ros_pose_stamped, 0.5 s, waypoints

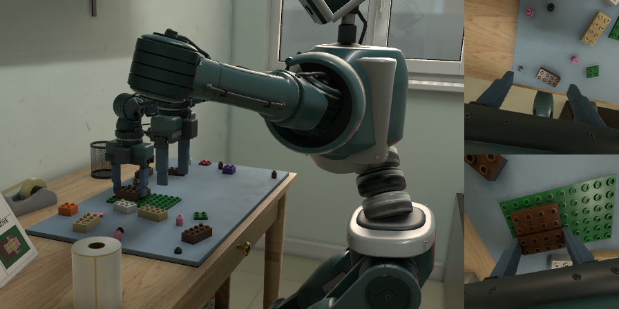R 525 35 42, 0 0 -100, -100 1 0, 63. L 321 214 156, 0 0 -100, 0 -100 0, 84. Base. Camera -134 1160 449, 32 -92 -23, -94 -34 4
right_pose: {position: {x: 0.5249, y: 0.0346, z: 0.0422}, orientation: {x: -0.704, y: 0.710, z: -0.001, w: 0.000}}
right_gripper: {position: 0.0626}
left_pose: {position: {x: 0.3211, y: 0.2137, z: 0.1559}, orientation: {x: -1.000, y: -0.002, z: 0.000, w: 0.002}}
left_gripper: {position: 0.0840}
base: {forward: 0.0000, left: 0.0000, turn_left: 0.000}

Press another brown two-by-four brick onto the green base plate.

right_pose: {position: {x: 0.5249, y: 0.0346, z: 0.0303}, orientation: {x: -0.704, y: 0.710, z: -0.001, w: 0.000}}
right_gripper: {position: 0.0527}
left_pose: {position: {x: 0.3212, y: 0.2140, z: 0.1560}, orientation: {x: -1.000, y: -0.002, z: 0.000, w: 0.002}}
base: {forward: -0.0001, left: 0.0000, turn_left: 0.000}
